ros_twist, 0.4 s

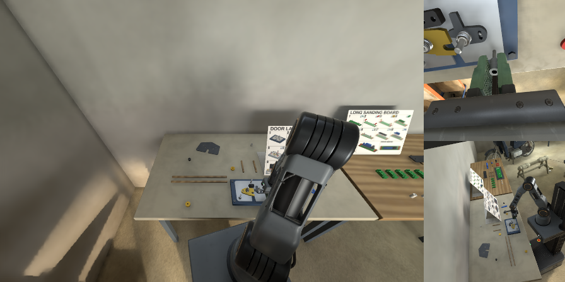R 281 -221 931, 0 0 -100, -26 -97 0, 12. Base. Camera 20 145 1615, 71 -19 -68, -26 -97 0

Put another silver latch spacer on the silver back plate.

twist: {linear: {x: 0.003, y: -0.001, z: -0.012}, angular: {x: 0.00, y: 0.00, z: 0.00}}
gripper: {position: 0.000}
cmd_vel: {linear: {x: 0.000, y: 0.000}, angular: {z: 0.000}}
